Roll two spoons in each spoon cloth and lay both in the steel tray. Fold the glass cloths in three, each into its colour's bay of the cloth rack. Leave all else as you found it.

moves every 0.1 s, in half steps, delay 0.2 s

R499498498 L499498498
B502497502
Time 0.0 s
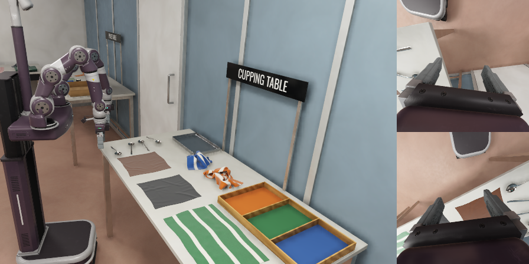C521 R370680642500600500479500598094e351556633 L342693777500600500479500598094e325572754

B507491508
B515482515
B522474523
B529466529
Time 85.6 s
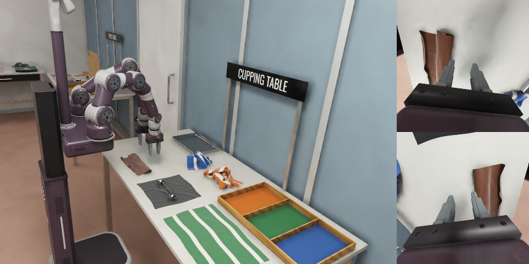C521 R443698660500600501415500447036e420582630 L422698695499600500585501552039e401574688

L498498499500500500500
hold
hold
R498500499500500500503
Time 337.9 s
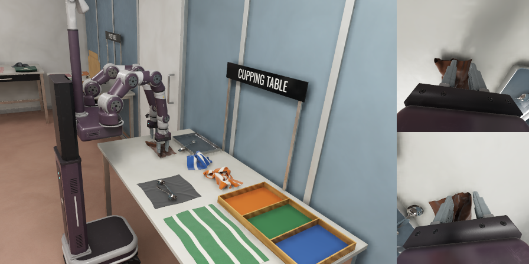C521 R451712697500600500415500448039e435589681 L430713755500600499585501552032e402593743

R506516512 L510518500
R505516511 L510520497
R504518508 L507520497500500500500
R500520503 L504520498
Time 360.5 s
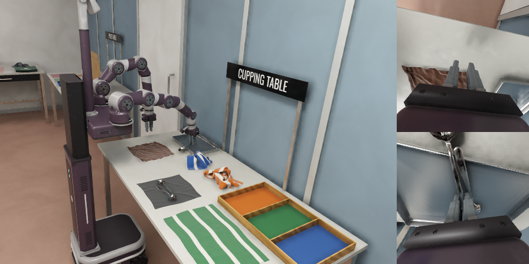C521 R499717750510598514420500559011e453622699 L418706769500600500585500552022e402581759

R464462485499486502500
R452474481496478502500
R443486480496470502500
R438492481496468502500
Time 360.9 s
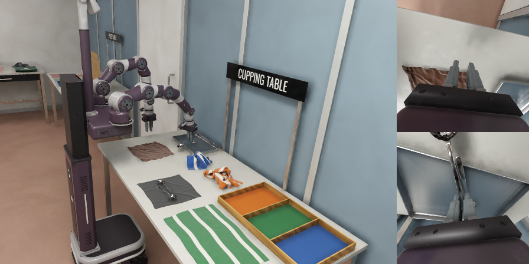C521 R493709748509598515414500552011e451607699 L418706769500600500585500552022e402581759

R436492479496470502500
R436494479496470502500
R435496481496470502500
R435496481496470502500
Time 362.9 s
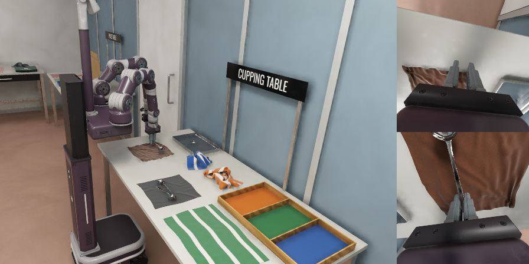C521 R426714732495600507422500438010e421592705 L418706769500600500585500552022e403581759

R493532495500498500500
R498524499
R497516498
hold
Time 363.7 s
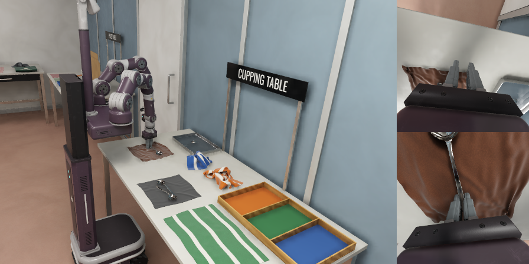C521 R423723731494600506425500434010e419599706 L418706769500600500585500552022e403581759

hold
R499496502
R497494505
R494494505
R492498504500500500515
R496500502500500500503
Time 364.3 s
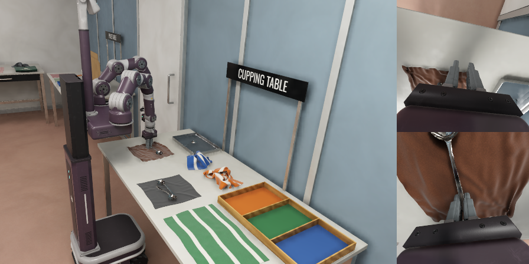C521 R423722732494600507424500434010e419599707 L418706769500600500585500552022e403581759

R497500500500500500509
hold
R500498497
hold
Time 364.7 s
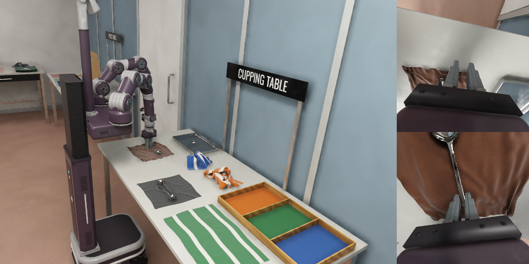C521 R422722733494600506424500435019e418599707 L418706769500600500585500552022e403581759

hold
hold
R501480498
R503460500500500500506
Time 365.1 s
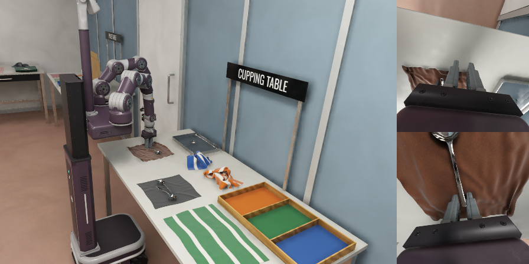C521 R422722733494600506424500435019e418599707 L418706769500600500585500552022e403581759

R516450499500504500500
R530450502500510500497
R538464505500520500500
R544482504500528500500
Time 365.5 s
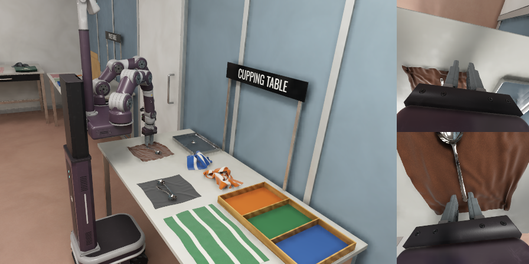C521 R424714734494600507423500436025e420590705 L418706769500600500585500552022e403581759

R553492505500534500500
R560494508500534500500
R563496508500534500500
R563496508501534498505
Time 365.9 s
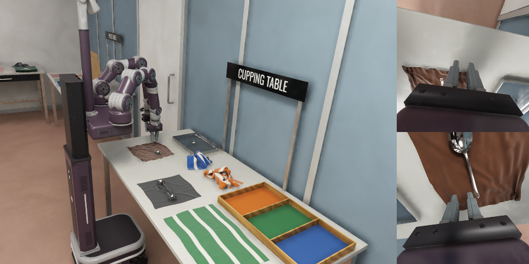C521 R435710735496600508411500455023e427590704 L418706769500600500585500552022e403581759

R561496507501534498500
R561494507500534500500
R559496507498534499500
R556498508498534499500
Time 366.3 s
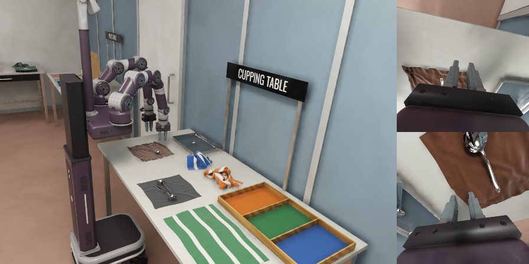C521 R449709738498600509402499480028e435592702 L418706769500600500585500552022e403581759

R559498510501534498500
R562500512501534498503
R570502512501534498500
R576504514501534498500
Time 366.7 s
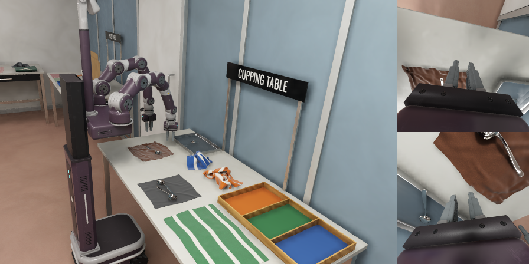C521 R463709740500600509400499507028e441596701 L418706769500600500585500552022e403581759

R577504515501534498495
R573506515501532498500
R561508514501528498500
R551506514501524498500
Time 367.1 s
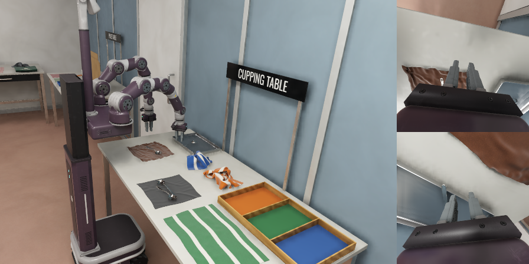C521 R480710744502600508405499532026e448606700 L418706769500600500585500552022e403581759

R537504509501518498500
R525502506501512498500
R512500504501506498500
hold
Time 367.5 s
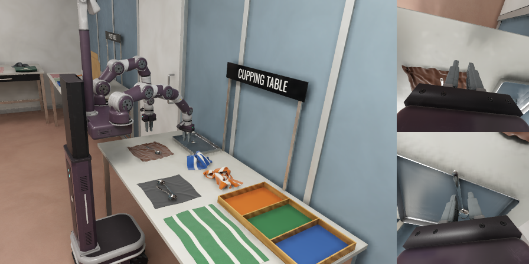C521 R490712747504600508412500548026e451615700 L418706769500600500585500552022e402581759

hold
R499502494
R501508491500502500503
R503512490500504500500
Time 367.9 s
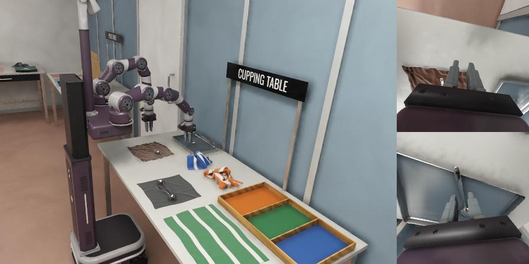C521 R491712747504600508413500549026e451615700 L418706769500600500585500552022e403581759

R501516488500504500496
R501520488500504500500
R501520491
R501518496
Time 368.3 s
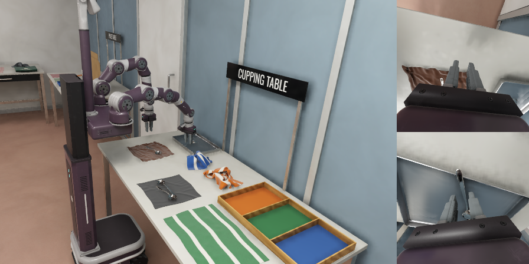C521 R492716745504600508414500552025e452618699 L418706769500600500585500552022e402581759

R500512500
R498510499
R500506500
hold
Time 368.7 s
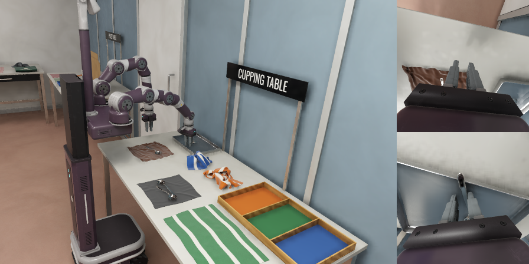C521 R492720745504600507415500552025e452622699 L418706769500600500585500552022e403581759

hold
R498498496500500500489
hold
hold
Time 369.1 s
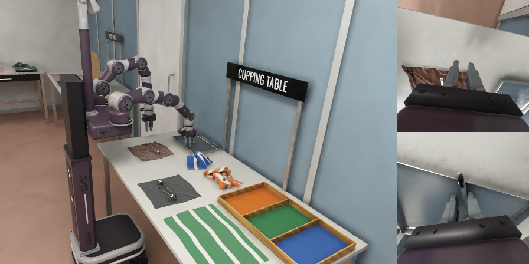C521 R492721745504600508415500552025e452623699 L418706769500600500585500552022e402581759

hold
R498498499500500500486
hold
hold
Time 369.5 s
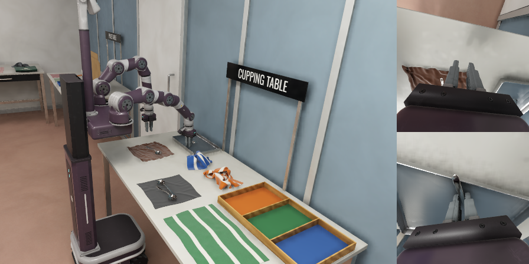C521 R492721745504600507415500552009e452623699 L418706769500600500585500552022e402581759

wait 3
R498488496
R496478495
R495466497501498498500
R492458497501496498500
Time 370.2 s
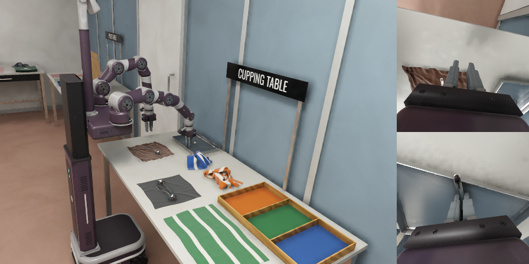C521 R492719745504600507415500552009e452620699 L418706769500600500585500552022e403581759

R481456492500492500500
R470460486499486502500
R466472483499478502500
R463486483499472502500
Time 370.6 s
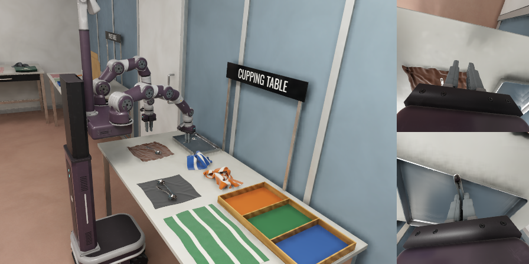C521 R490711744505600508412500548009e450608699 L418706769500600500585500552022e403581759

R456492479500470500500
R451494475500468500500
R450496477499468502500
R449498479499470502500
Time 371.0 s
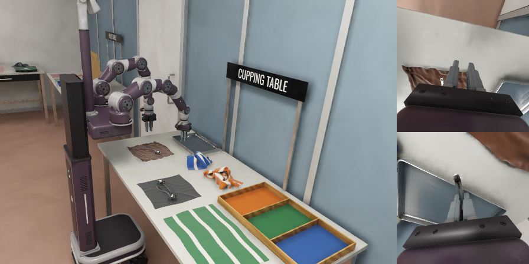C521 R481708740503600509404500528009e447599698 L418706769500600500585500552022e403581759

R450498477500470500500
R451500475500468500500
R452502474500468500500
R454502475500470500500
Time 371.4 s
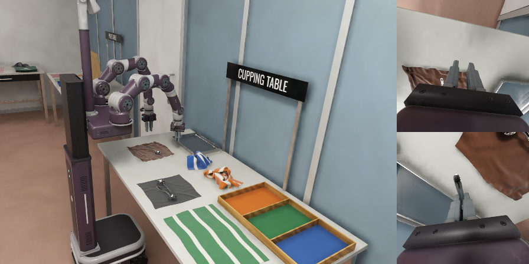C521 R470708735501600509400501504009e443594698 L418706769500600500585500552022e403581759

R454502475499470502500
R455504473499470502500
R457508474502468501500
R458510476502468501500
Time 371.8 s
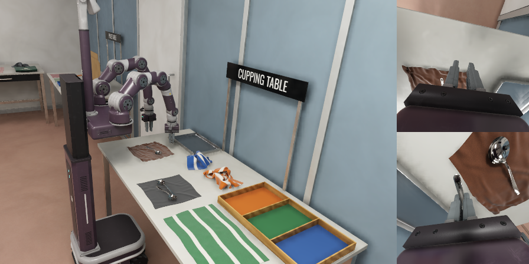C521 R458709728498600508403500477009e440591697 L418706769500600500585500552022e403581759

R460508474500470500500
R458508473500470500500
R460508474500470500500
R466508479500470500500
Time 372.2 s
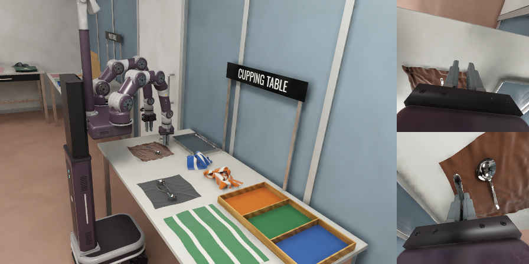C521 R451712724496600508410500457009e437590696 L418706769500600500585500552022e403581759

R471514482499478502500
R479522485499488502500
R489528492
R493528495
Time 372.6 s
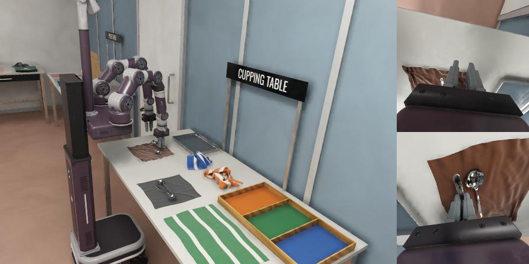C521 R443715719495600507420500440009e434592696 L418706769500600500585500552022e403581759

R497522498
R498514499
R498508496
hold
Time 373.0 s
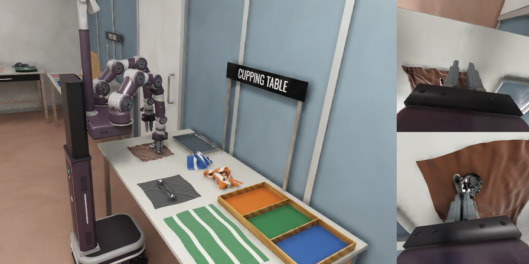C521 R443720719494600507421500439009e434597697 L418706769500600500585500552022e403581759

R498506496
hold
hold
hold
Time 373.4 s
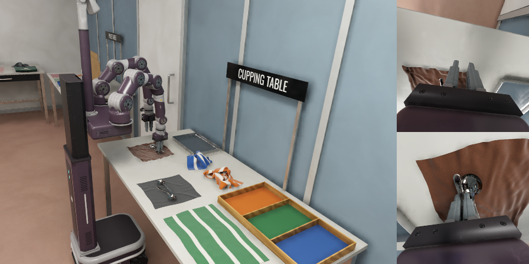C521 R443720719494600507420500439009e434597697 L418706769500600500585500552022e403581759

hold
hold
hold
hold
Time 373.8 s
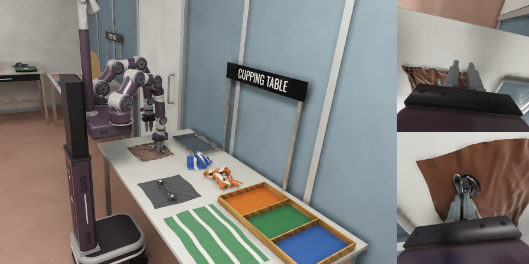C521 R443721719494600507420500439009e434597697 L418706769500600500585500552022e403581759

R500504497500500500514
R501502498501500498508
hold
R501498498 L501500498
R501490498 L506502492500498500500
R504478498 L513506485500494500503
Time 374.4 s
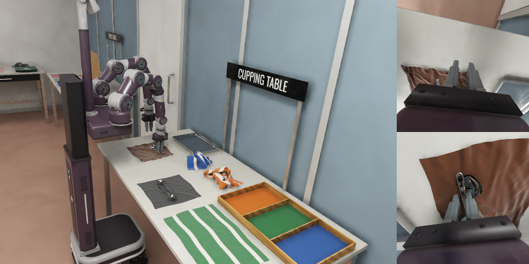C521 R443721719495600507421500439017e434597697 L418706769500600500585500552022e403581759

R510462497e510466497 L521510478500492500500e507506493
R518454495500500500505e506476499 L526512474500490500495e523516482
R530468489497504500500 L530514472500488500500
R543486484495510497500 L531516470501486498500
